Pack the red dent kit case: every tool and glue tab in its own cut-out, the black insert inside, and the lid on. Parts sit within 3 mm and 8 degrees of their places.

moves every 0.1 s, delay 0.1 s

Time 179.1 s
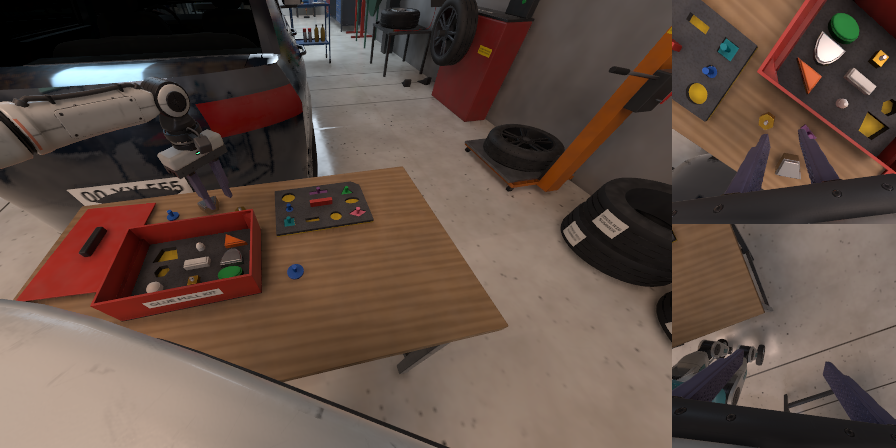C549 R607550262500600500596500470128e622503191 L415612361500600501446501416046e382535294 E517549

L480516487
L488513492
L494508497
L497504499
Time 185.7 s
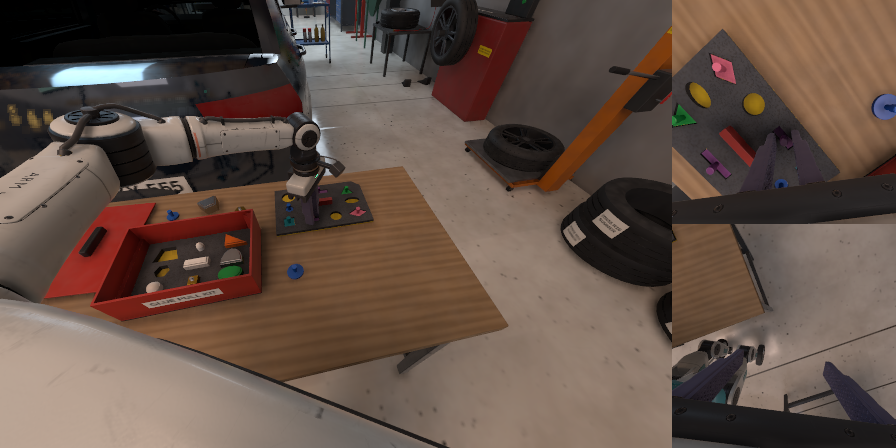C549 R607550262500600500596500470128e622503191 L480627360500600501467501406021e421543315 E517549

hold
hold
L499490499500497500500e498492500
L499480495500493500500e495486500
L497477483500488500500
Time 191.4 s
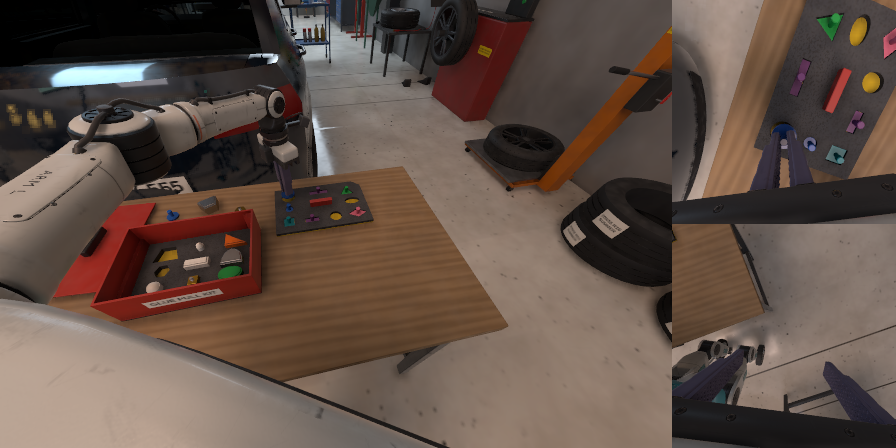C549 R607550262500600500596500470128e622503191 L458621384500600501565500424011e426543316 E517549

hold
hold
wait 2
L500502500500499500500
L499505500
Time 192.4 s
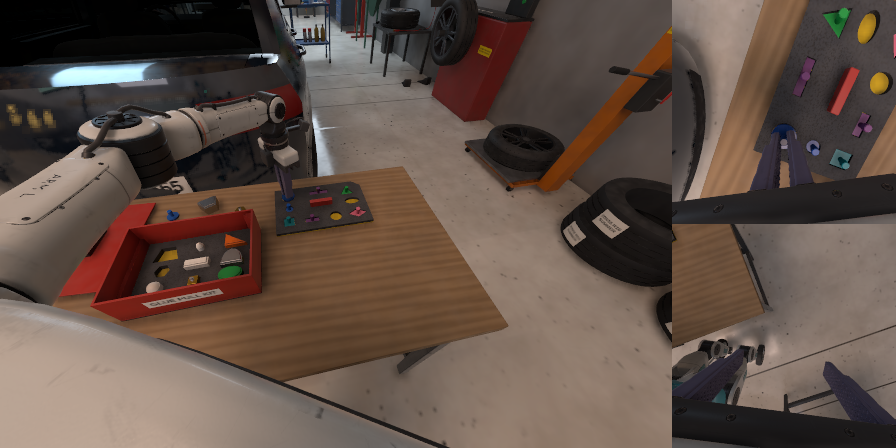C549 R607550262500600500596500470128e622503191 L458625384500600501566500425011e427544316 E517549

L500503500
hold
hold
L500502500
L500504500500500500514
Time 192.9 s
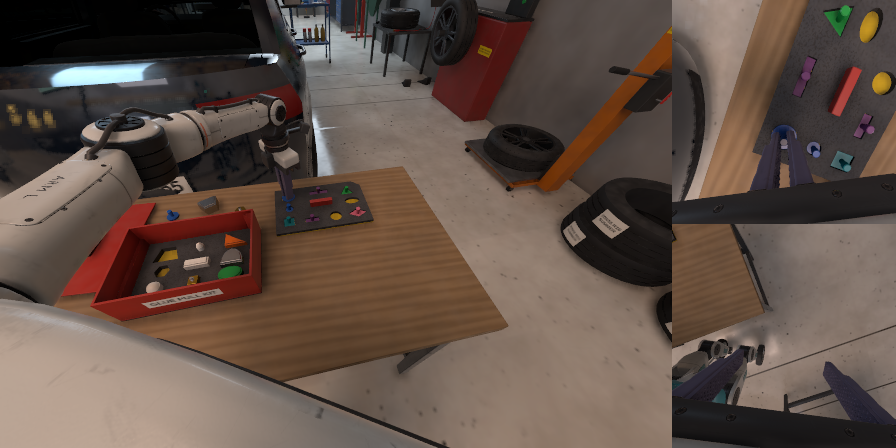C549 R607550262500600500596500470128e622503191 L458626384500600501566500425011e427545316 E517549

L500503500500500500509
hold
hold
hold
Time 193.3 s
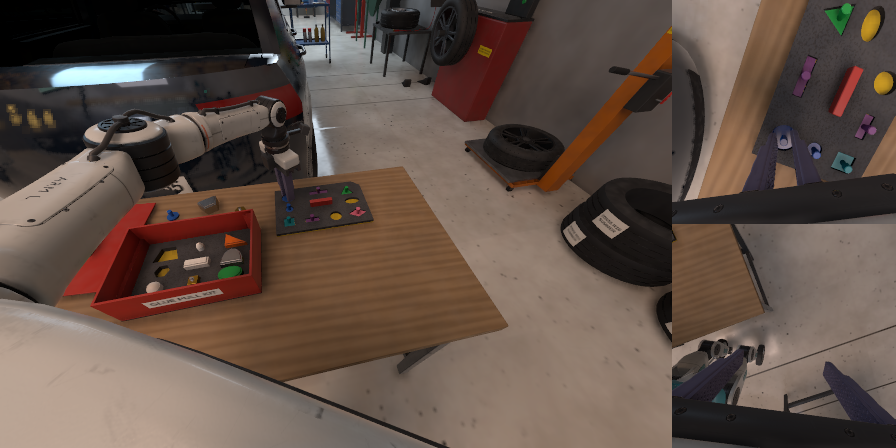C549 R607550262500600500596500470128e622503191 L458627384500600501566500425025e428546316 E517549

hold
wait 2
L496487500e495490501
L490476498e486483501
L476474495500501500500
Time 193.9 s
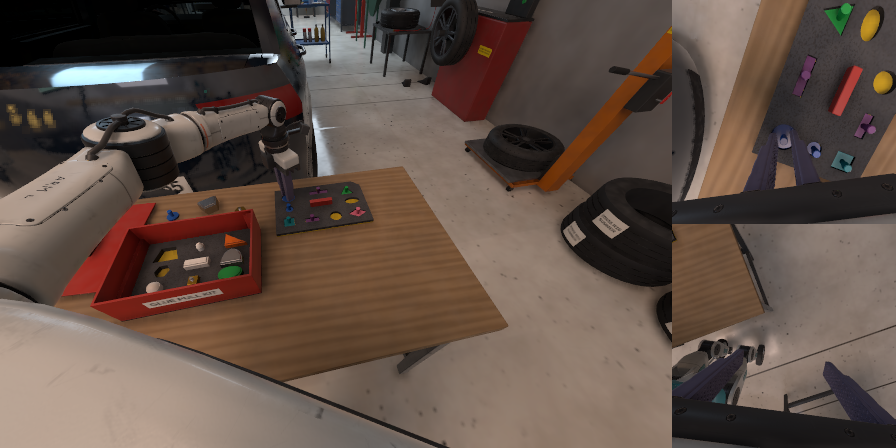C549 R607550262500600500596500470128e622503191 L458625384500600501566500425020e427544316 E517549

L460480493499502500540
L452485493499502500540
L451490492500501500540
L450493491500501500540
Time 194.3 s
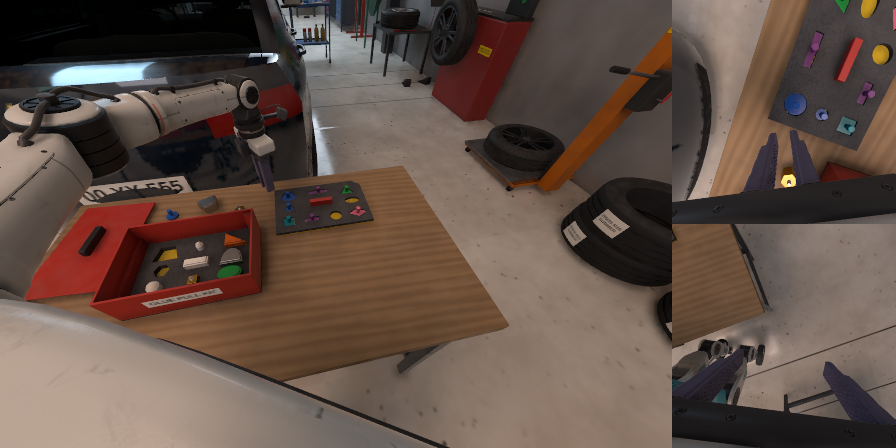C549 R607550262500600500596500470128e622503191 L442615382500600501564500424020e412538313 E517549

L449495491499501500540
L449497492499501500529e474496486
L450500492500502500500e475496485
L451504492
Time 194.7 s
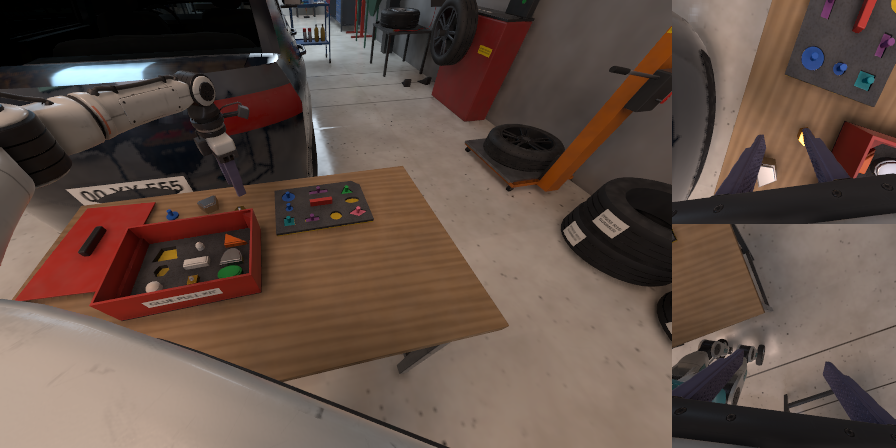C549 R607550262500600500596500470128e622503191 L420613378500600500563500423060e398537307 E517549

L454508492500501500500
L467510495500501500500
L481511497500501501500
L490509499500501501500
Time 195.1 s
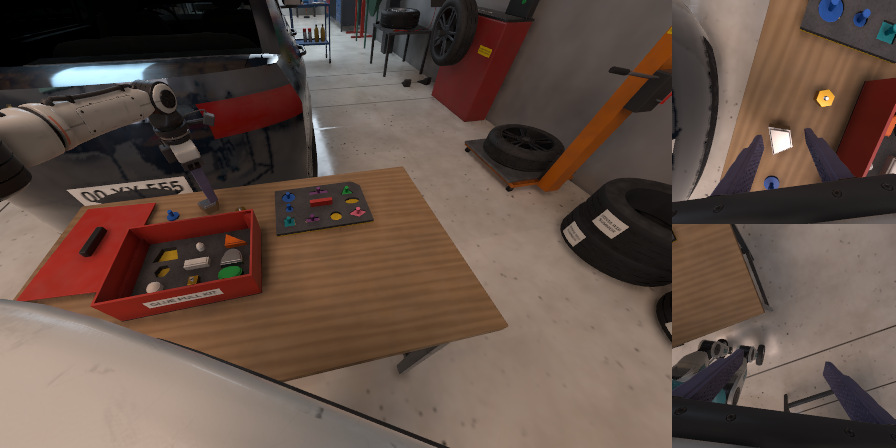C549 R607550262500600500596500470128e622503191 L401616375501600501562500421066e390538301 E517549

L495505500
L498502500
hold
hold
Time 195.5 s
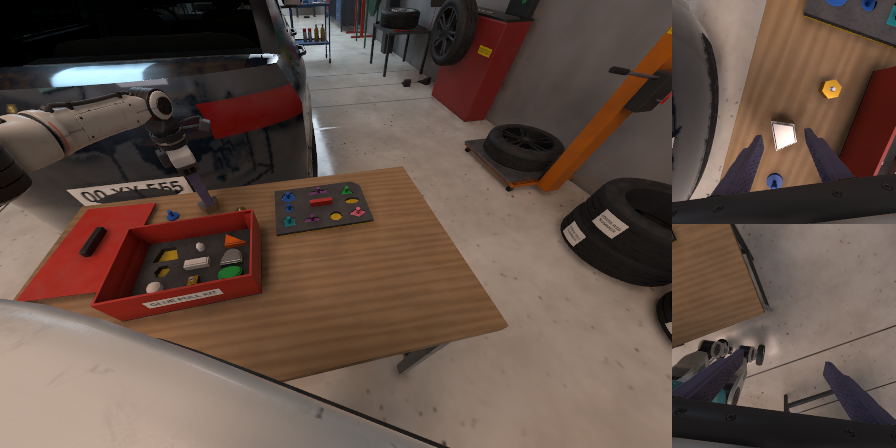C549 R607550262500600500596500470128e622503191 L398619375500600501561501421066e389539301 E517549

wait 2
L500509499
L500518499499499500500
L499520500
L500516501
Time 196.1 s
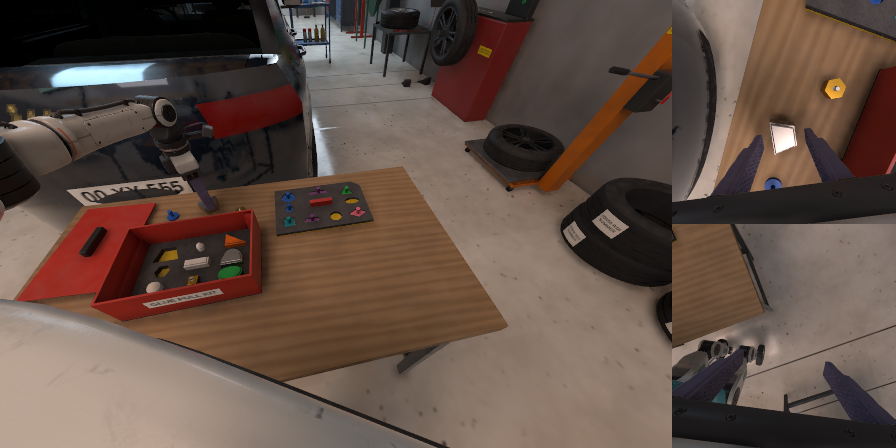C549 R607550262500600500596500470128e622503191 L398624374500600500561500421066e390541301 E517549

L500509500
hold
hold
L500500500500500500460
L500500500500500500460
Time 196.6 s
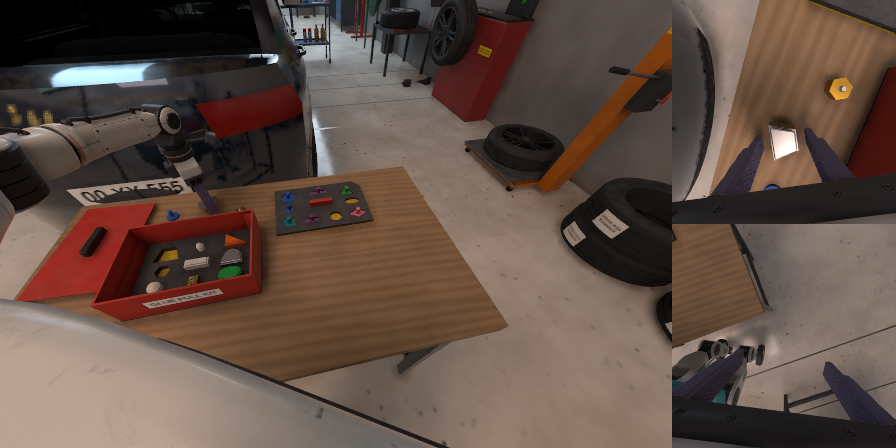C549 R607550262500600500596500470128e622503191 L398627374500600500562500421066e391543302 E517549

L500500500500500500460
hold
L500500500500500500460
L500500500500500500490
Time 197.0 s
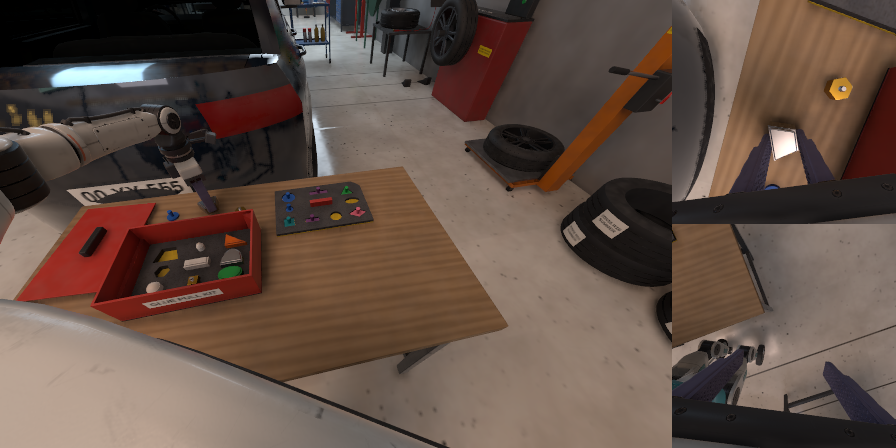C549 R607550262500600500596500470128e622503191 L398627374500600500562500421040e391543302 E517549

L500500500500500500490
L500500500500500500490
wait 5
L500491500500495500500
L500481499500490500500
L500473499501486499500
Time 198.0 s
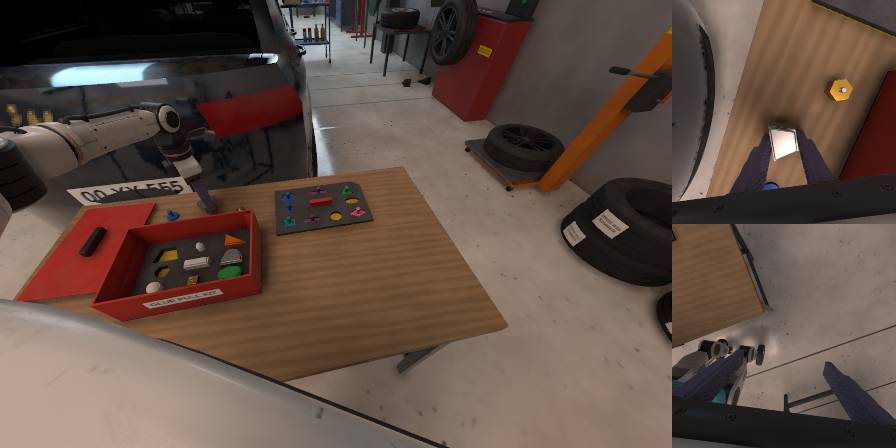C549 R607550262500600500596500470128e622503191 L398625374500600500566500425040e391543301 E517549

L499471497500483500500
L499472495500482500500e492486495
L499474494500482500500
L498476492500481500500
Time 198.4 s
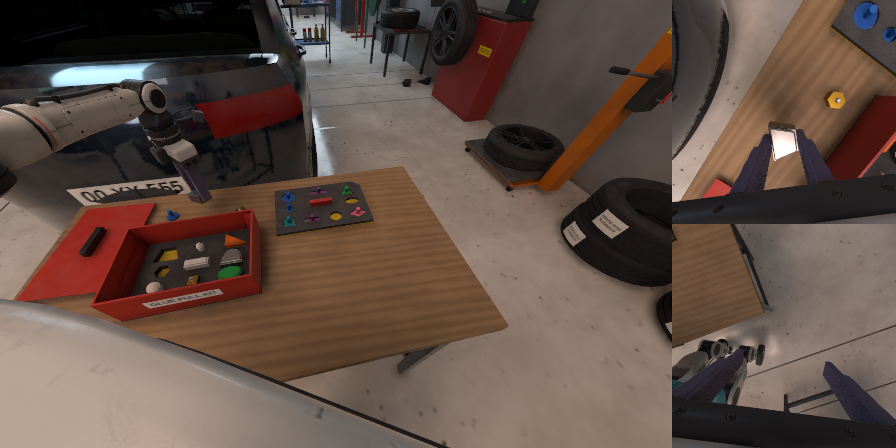C549 R607550262500600500596500470128e622503191 L398614373500600500583500444040e387538299 E517549

L498477491500481500500
L498479490500482499500
L498480489500482499500
L497481488500482500500
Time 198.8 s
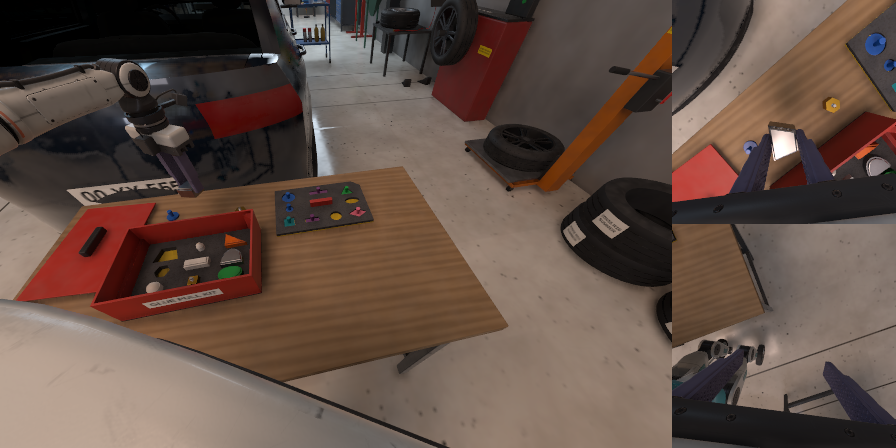C549 R607550262500600500596500470128e622503191 L397604369500600501595500469040e383534295 E517549

L497483487499482500500
L497484486499481500500
L497485485500481500500
L497487485500482500500
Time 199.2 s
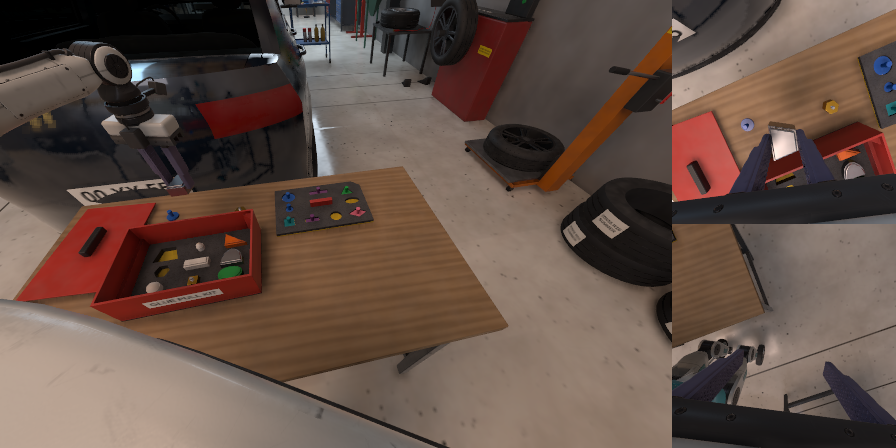C549 R607550262500600500596500470128e622503191 L395597363500600500600500498040e379533290 E517549

L497489484500482499500
L496490484500481499500
L496491484500481500500
L496492483499482500500
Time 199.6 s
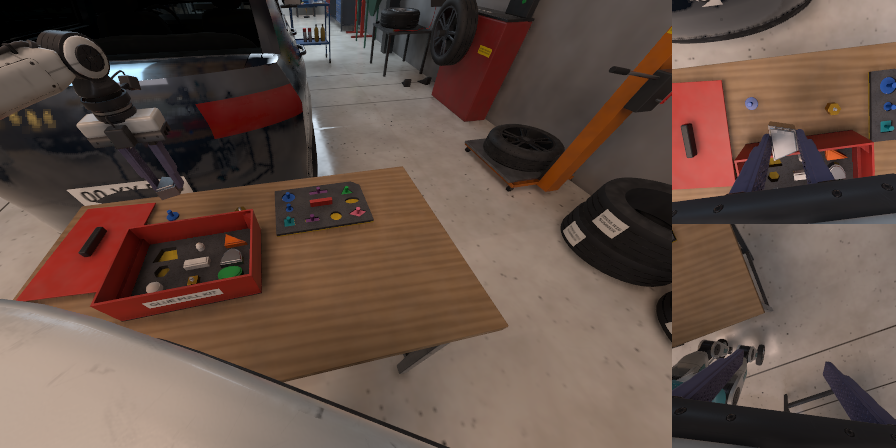C549 R607550262500600500596500470128e622503191 L394593356500600501596499526040e374533284 E517549

L497494483499482500500
L497496483500482500500
L496497484500482500500
L496499484500481499500
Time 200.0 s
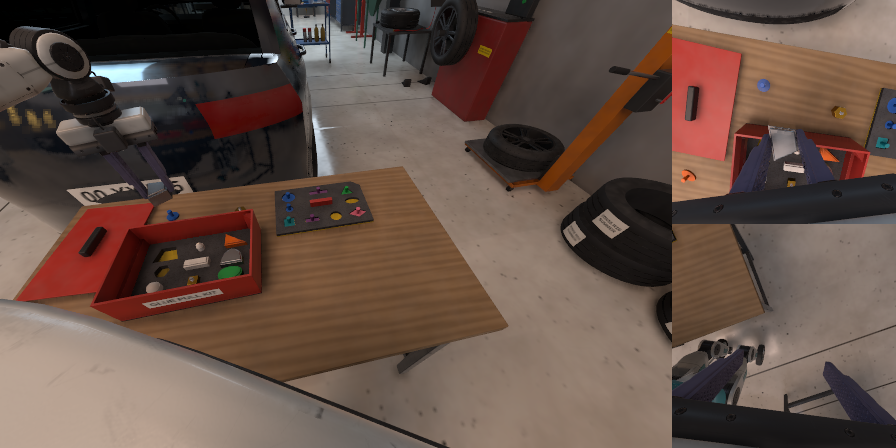C549 R607550262500600500596500470128e622503191 L392591348500600501586500552040e370534278 E517549

L497501484500481499500
L497502484499482500500
L497503484499482500500
L497505485500482500500
